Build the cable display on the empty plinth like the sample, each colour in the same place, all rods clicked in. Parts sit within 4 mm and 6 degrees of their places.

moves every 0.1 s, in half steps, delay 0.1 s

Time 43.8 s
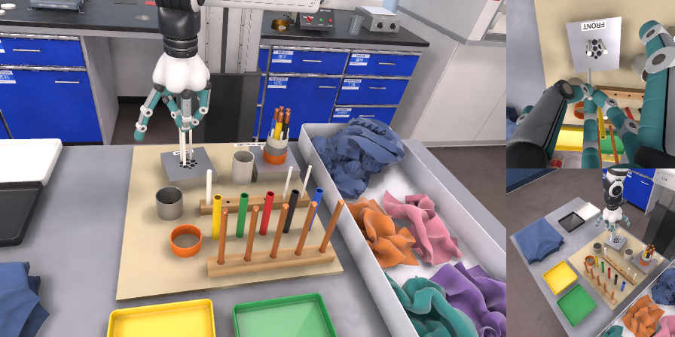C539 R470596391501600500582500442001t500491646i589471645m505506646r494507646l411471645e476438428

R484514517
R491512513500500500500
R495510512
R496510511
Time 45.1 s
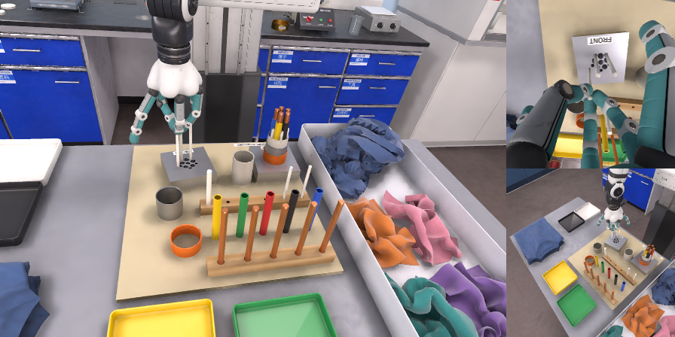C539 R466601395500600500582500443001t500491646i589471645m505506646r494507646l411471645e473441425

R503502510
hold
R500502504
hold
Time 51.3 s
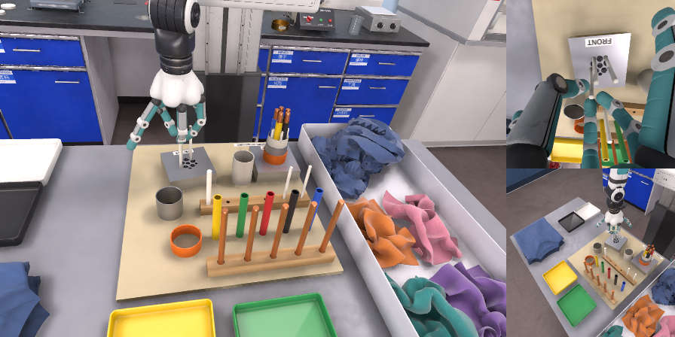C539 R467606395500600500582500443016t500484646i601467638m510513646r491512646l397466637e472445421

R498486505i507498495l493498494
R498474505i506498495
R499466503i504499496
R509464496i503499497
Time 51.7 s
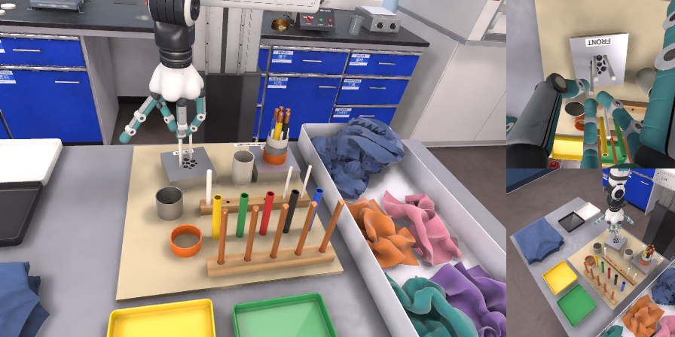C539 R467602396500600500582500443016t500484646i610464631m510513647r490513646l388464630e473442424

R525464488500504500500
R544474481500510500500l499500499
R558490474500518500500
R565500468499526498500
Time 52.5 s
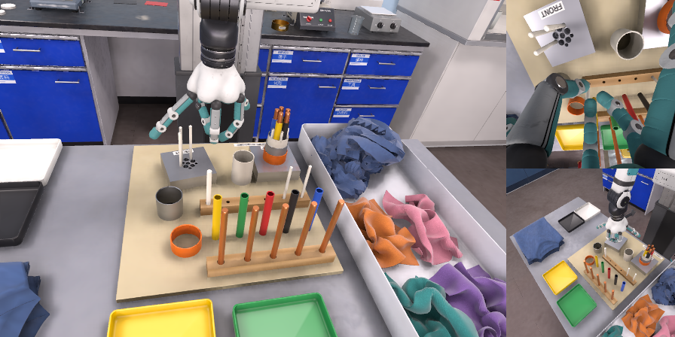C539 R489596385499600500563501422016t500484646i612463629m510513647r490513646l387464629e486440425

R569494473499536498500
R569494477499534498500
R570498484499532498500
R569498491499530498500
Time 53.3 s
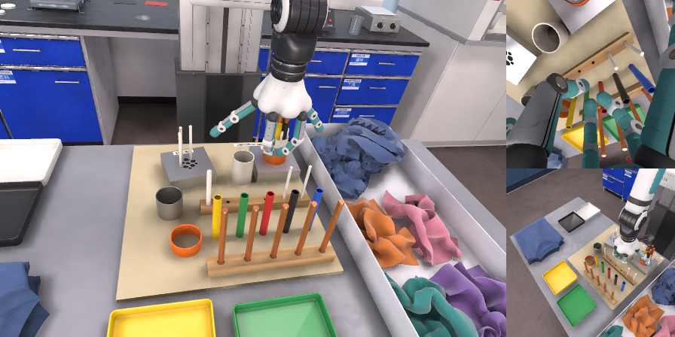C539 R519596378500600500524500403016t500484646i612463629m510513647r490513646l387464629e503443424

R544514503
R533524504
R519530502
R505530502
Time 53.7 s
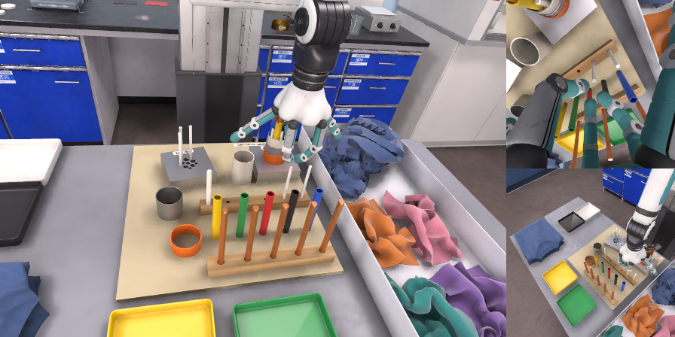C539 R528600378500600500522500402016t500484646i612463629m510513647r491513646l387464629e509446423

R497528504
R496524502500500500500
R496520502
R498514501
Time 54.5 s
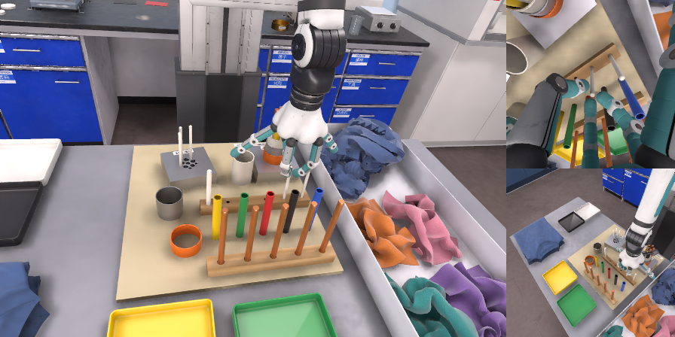C539 R528608378500600500522500402016t500484646i612463629m510513647r491513646l387464629e511453418

R499500503
R502500504
hold
R501498502
hold
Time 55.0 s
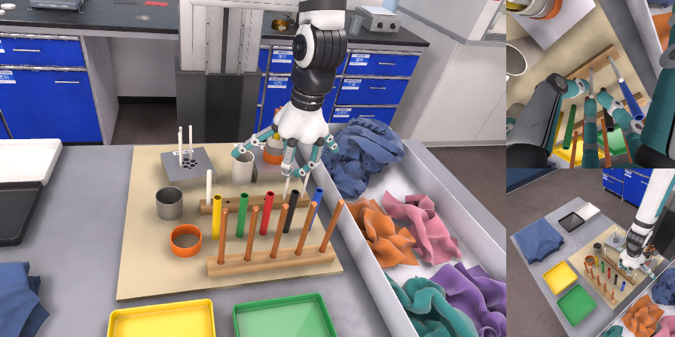C539 R528608379500600500522500402016t500484646i612463629m510513647r490513646l387464629e512453418

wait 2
Rt500502501m497497500r502498501
Rt500504501m496496500r503497501
Rt500504500m496495499r503496500
Rt500506499m496495499r504495499
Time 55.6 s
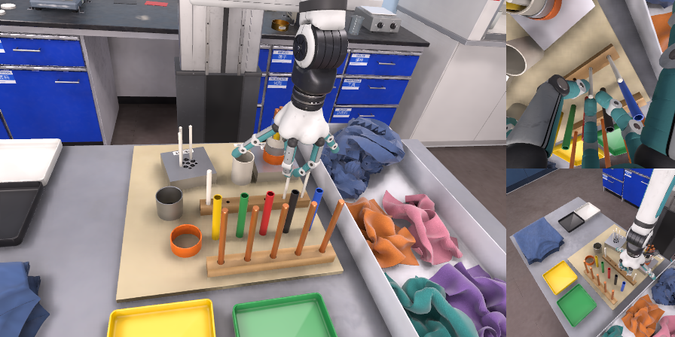C539 R528608379500600500522500402012t500485647i612463629m508511647r492512647l387464629e512453418

Rt500505500m497495500r504495500
Rt500505500m496495502r504495501
Rt500502498m497497499r503496499
Rt500507495i498501502m495494494r504494494l503501503
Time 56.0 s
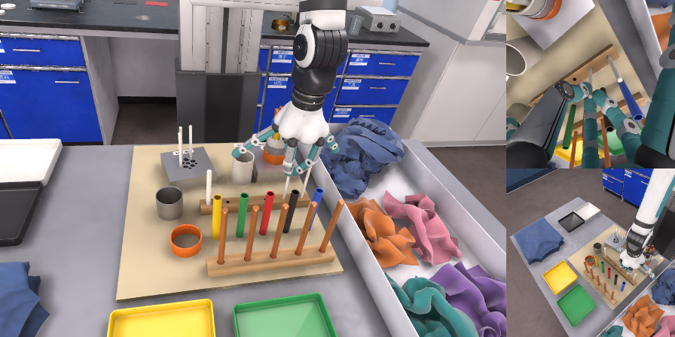C539 R528608378500600500522500402003t500490648i612463629m506507649r494508649l387464629e512453418

Rt500512492i496501504m493491490r507491491l506501505
R498500501t500514492i494502505m493491491
Rt500513492i494502505l506502505
Rt500512493i494502505l506502505
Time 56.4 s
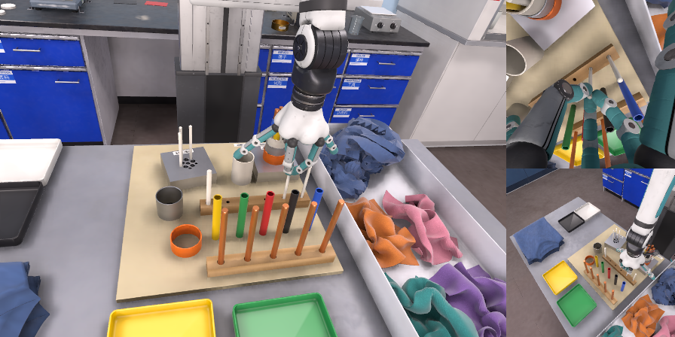C539 R528608378500600500522500402001t500491646i609465632m505506646r495507647l392465633e512453418

Rt500511493i494502505r506490493l506502505
Ri494502504l506502504
Ri494502504m494490493l506502504
R497494504i494502504l505502503
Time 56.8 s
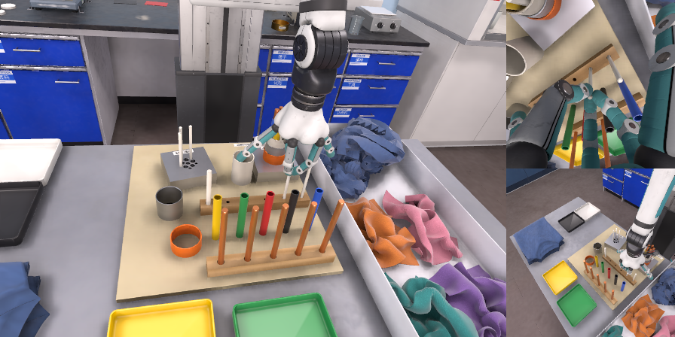C539 R528608378500600500522500402001t500491646i602467638m505507646r495507647l399467639e512453418

R497488504i493502504l506502503
R497480504i493502504l505502503
R499470503l505502503
R499458503i496501502l505501502
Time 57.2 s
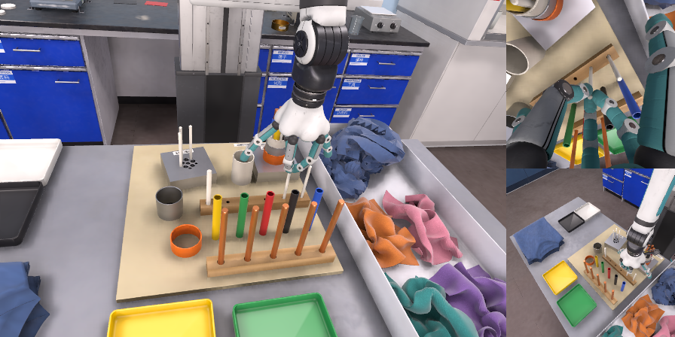C539 R528606379500600500522500402001t500491646i594469643m505506646r495507647l406469643e512451419

R498450501
R482452500
R457462499
R437478499500502500500
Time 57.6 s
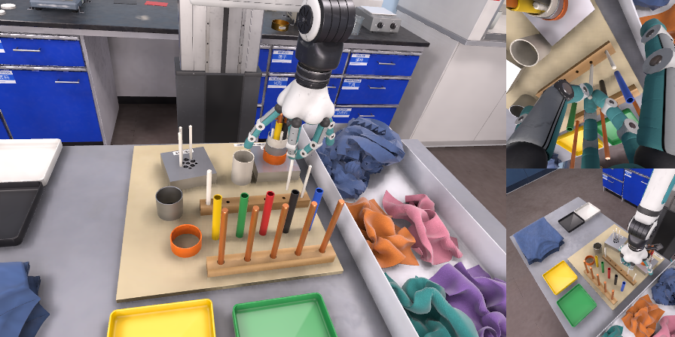C539 R527597379500600499522499402001t500491646i590470645m505506646r495507647l411471645e509445425

R428492504500506500500
R426498507500510500500
R426500507500512500500
R427500514500516500500
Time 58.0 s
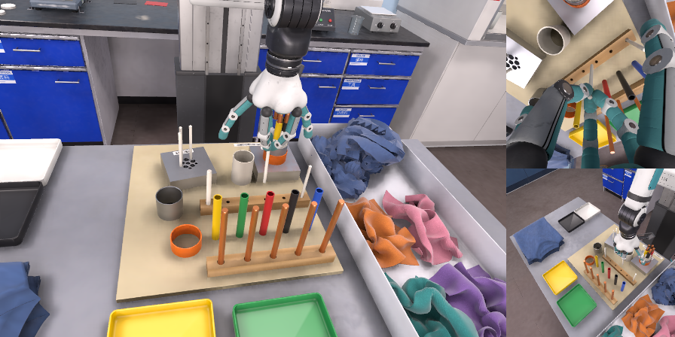C539 R513594379500600500518500402001t500491646i590470645m505506646r495507647l411471645e500441426

R429502524500520500500
R430504530500520500500
R433504535501520502500
R439502539501518502500
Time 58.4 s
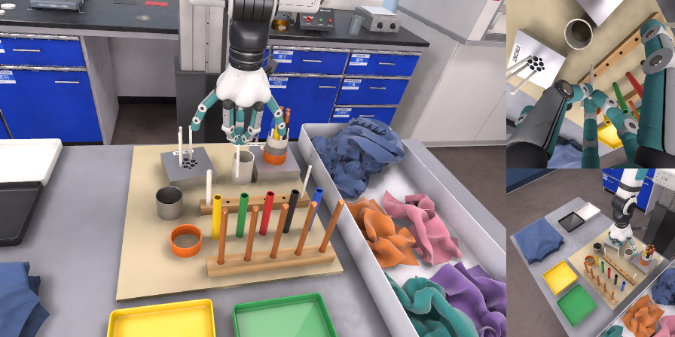C539 R498595383501600500504500400001t500491646i590470645m505506646r495507647l411471645e492440426

R446502540500516500500
R453500536500514500500
R459498531501512502500
R465500528501508502500
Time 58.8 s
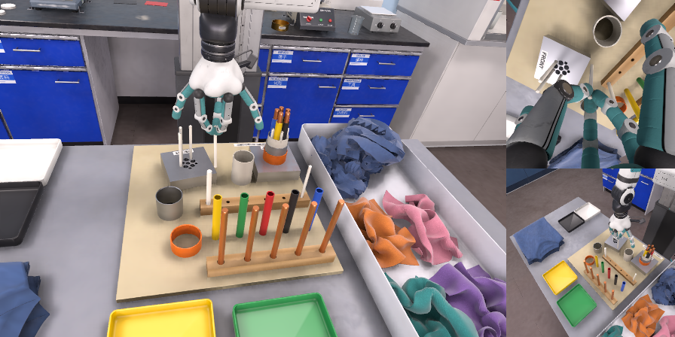C539 R486595391501600500492500400001t500491646i590470645m505506646r495507647l411471645e485438428

R468508527500506500500
R472512525
R475512521
R481512516
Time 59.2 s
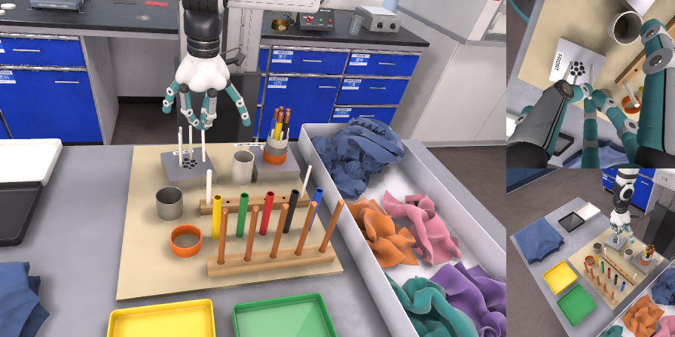C539 R479597397501600500487500401001t500491646i590470645m505506646r495507647l411471645e481438428

R486514512
R491512509
R495510507
R498508505
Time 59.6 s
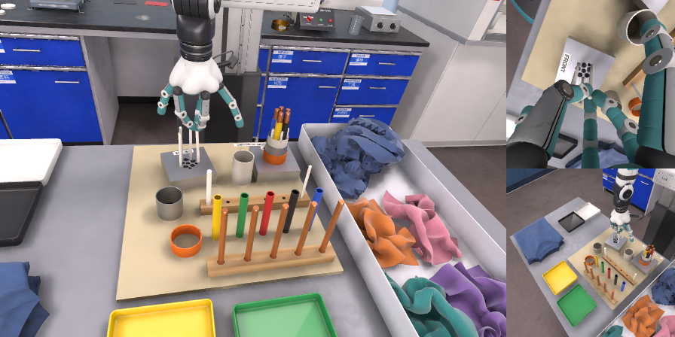C539 R476600399501600500487500401001t500491646i590470645m505506646r495507647l411471645e479439426

hold
R498498501
hold
hold
R496498502
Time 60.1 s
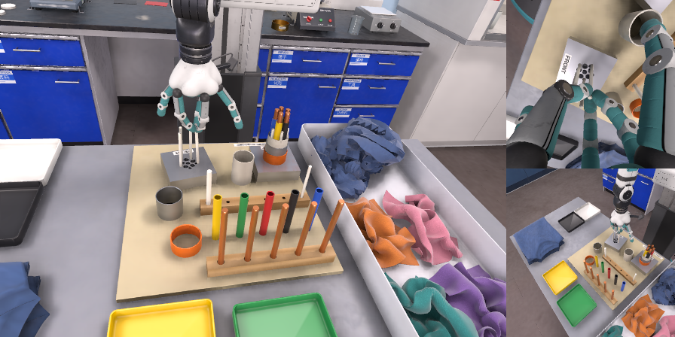C539 R476601399500600500487500401001t500491646i590470645m505506646r495507647l411471645e478440425

R494498501
R494498501
hold
R497500504
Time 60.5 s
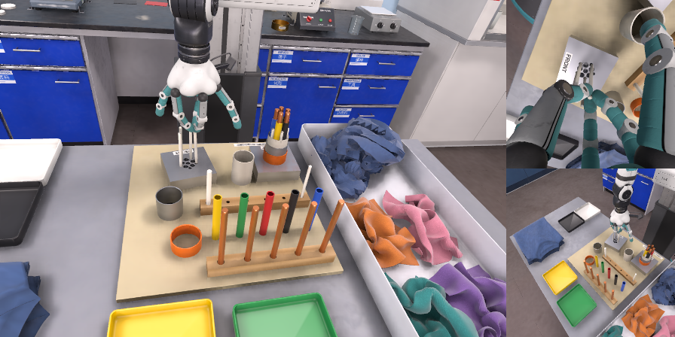C539 R475601399500600500487500401001t500491646i590470645m505506646r495507647l411471645e478440426

hold
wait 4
R498500501
R498502501
R498504501
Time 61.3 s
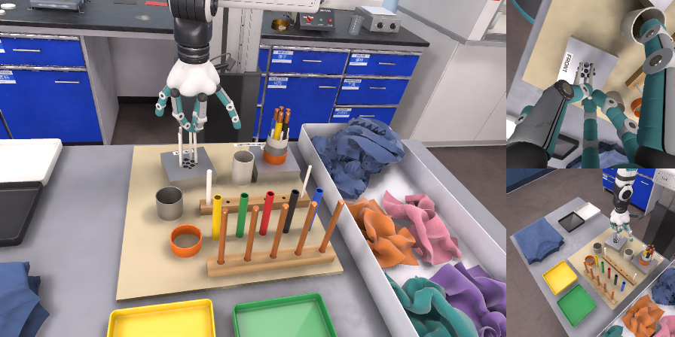C539 R475601399500600500487500401001t500491646i590470645m505506646r495507647l411471645e478440425

R501506502
R501506502
R503506501
R504504503
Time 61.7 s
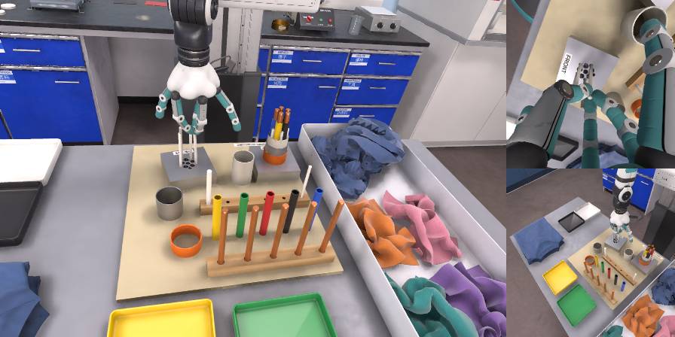C539 R475603399500600500487500401001t500491646i590470645m505506646r495507647l411471645e478441424

R504504503
R502506504
R499506503
R499506503
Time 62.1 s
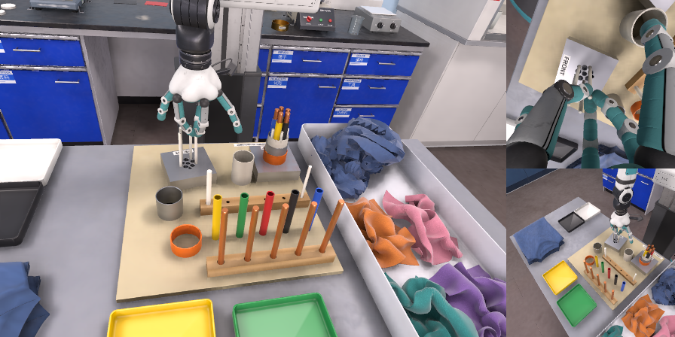C539 R476604399500600500487500401001t500491646i590470645m505506646r495507647l411471645e478443423

R499506503
R499504503i499501500r505490493l500501500
R499504503
R499508503
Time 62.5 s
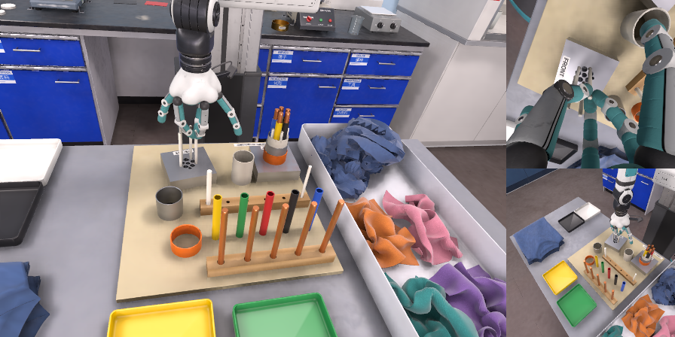C539 R476605399500600500487500401001t500491646i590471645m505506646r495507646l411471645e478444422

R499510503
R499498503
hold
hold
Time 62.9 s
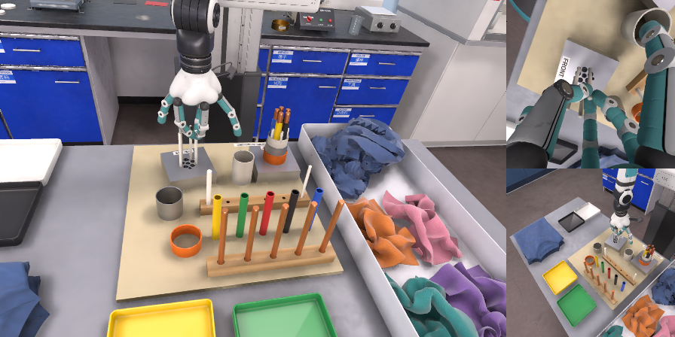C539 R476606399500600500487500401001t500491646i589471645m505506646r494507646l411471645e478444422

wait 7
R499498503
R499496503
R501496502
R501496502
hold
R498494501
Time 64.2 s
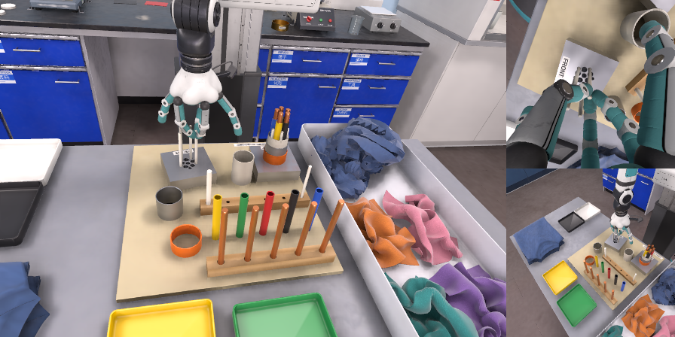C539 R476605399500600500487500401001t500491646i589471645m505506646r494507646l411471645e478444422

hold
R499498503
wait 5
Rt500510494m495493495r505492495
R498498501t500504498m498497498r502497498
Rt500499500m501500500r499500500
hold
Rt500499500m500501500r499500500
Rm500501499r500501499
Rt500498499i502499499m501502499r499502499l498499499
Rt500495500i507498497m503505500r497505500l493498497
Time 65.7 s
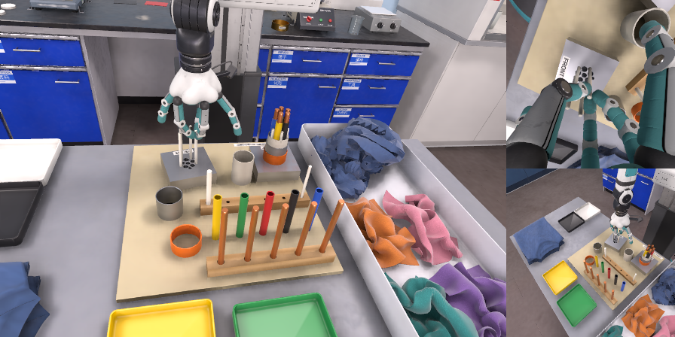C539 R476605399500600500487500401005t500489646i589471645m506508646r493508647l411471645e478444422

Rt500495500i512496493l488496493
Rt500497501i513496492l487495492
Ri513496491l487496491
R501492502i510497493l490497493
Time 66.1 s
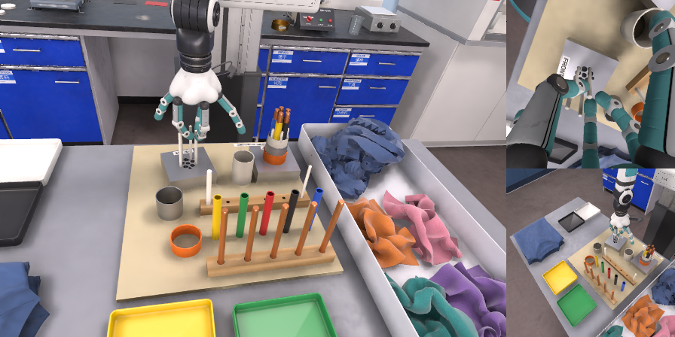C539 R476605399500600500487500401015t500484646i599468639m509512646r490512646l400468639e478444422

R501484502i508497494l492497493
R502472499i506498495l495498495
R503462496
R514460487l498499498
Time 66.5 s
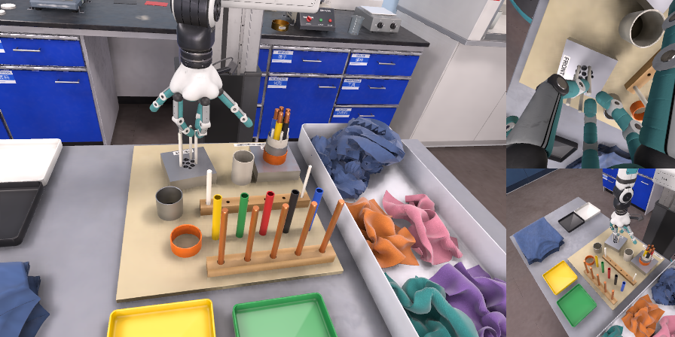C539 R476602399500600500487500401016t500484647i612464630m509512647r490513647l389464631e479441424

R530464474500498500500
R546478462500494500500i502499498
R557492457500490500500
R562496454500488500500
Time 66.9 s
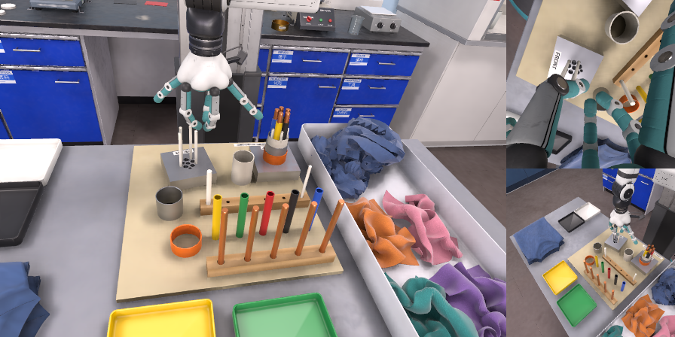C539 R482595394500600500489500401016t500484647i612464630m509512647r490513647l387463629e483437429

R562496454500488500500i500500499
R564496458499486498500
R565498464499484498500
R566500472500484500500
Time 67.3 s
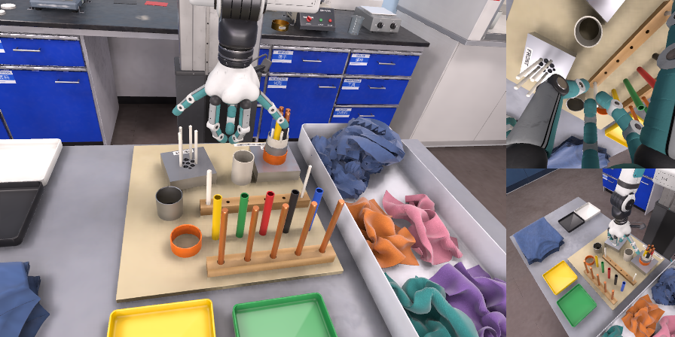C539 R496595383500600500499500400016t500484647i612464630m509512647r490513647l387463629e492440426

R569500477500484500500i500500501
R572498487499484498500
R572496496499486498500i500500501
R573498504499486498500
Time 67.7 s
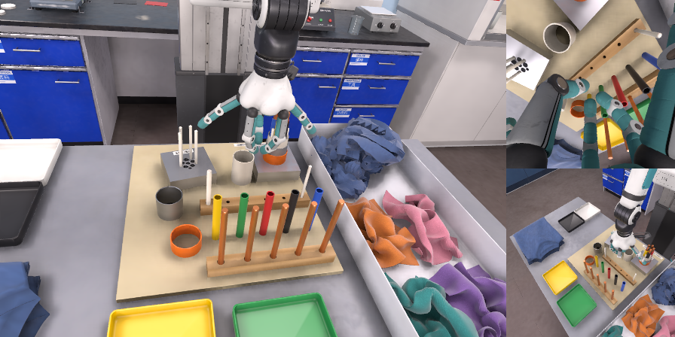C539 R512595378499600500511500401016t500484647i613463629m509512647r490513647l387463629e500442425

R573500509499488498500
R567500510500492500500i501500499
R561502510500494500500
R553510508
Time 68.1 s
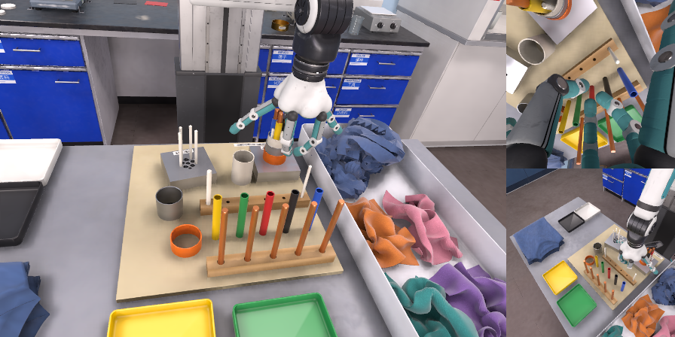C539 R528595379499600500519500402016t500484647i611464631m509512647r490513647l387463629e509444426

R544518503i502499498
R530526501
R515532499
R504534503
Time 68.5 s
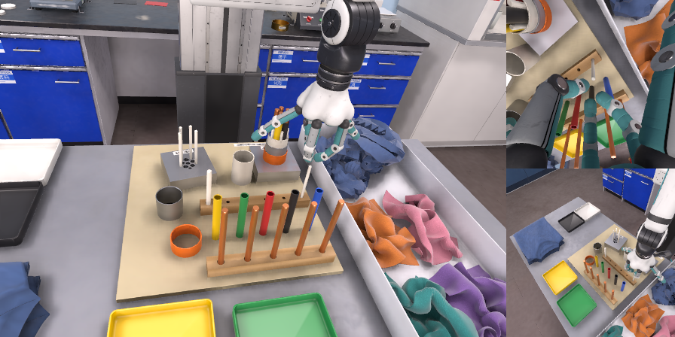C539 R538599380499600500521500402016t500484647i612464630m509512647r490513647l387463629e515448425

R499530503
R497524504
R497520504
R496514502
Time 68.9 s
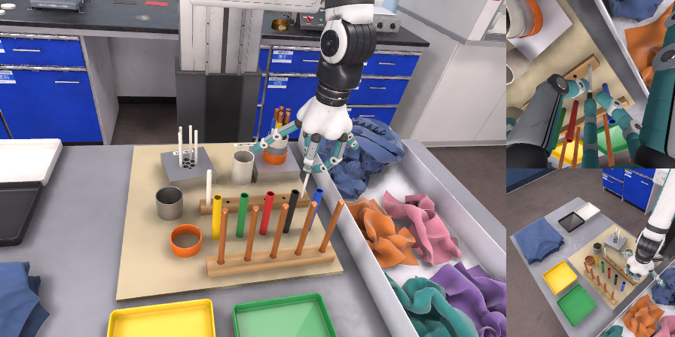C539 R539606380499600500521500402016t500484647i613463629m509512647r490513647l387463629e518452421

R496510502
hold
hold
hold
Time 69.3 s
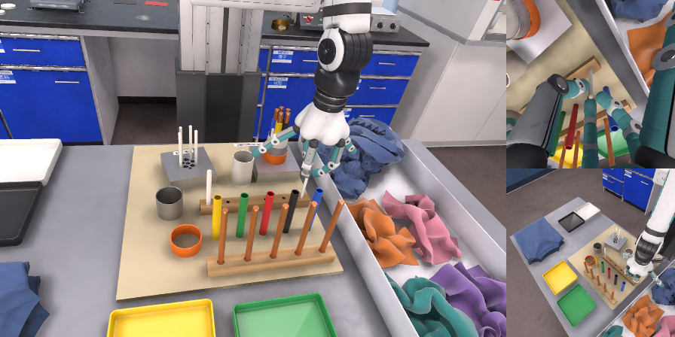C539 R539609380499600500521500402016t500484647i613463629m509512647r490513647l387463629e518454420

hold
Rt500503500m499498500r502498500
Rt500506500m497496500r503496500
Rr503496500
Rt500506500m497496500r504496500
Rt500506500m497496500r504496500
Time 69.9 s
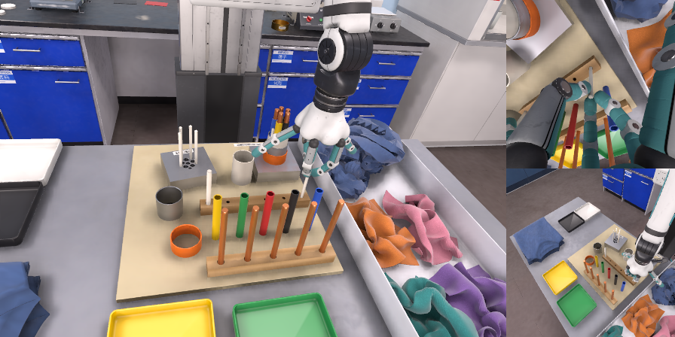C539 R539609380499600500521500402008t500488647i613463629m507510647r492510647l387463629e518454420

Rt500506500m496495501r504495501
Rt500502499m498498499r505494501
Rt500506495i499500501m496494495r504495495l501501501
Rt500512492i496501504m494491492r506492491l503501503
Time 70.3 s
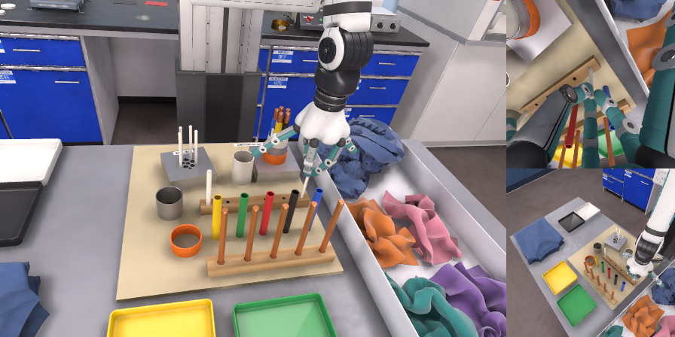C539 R539608380500600500521500402003t500491649i613463629m506508649r494508650l387463629e518454420

Rt500515491i493503506m493490492r506491490l505502505
Rt500511494i493503506m494492495r505493494l506502505
R496496502i494502505m495492494l506502505
R496490502i494502505m494491494l506502505
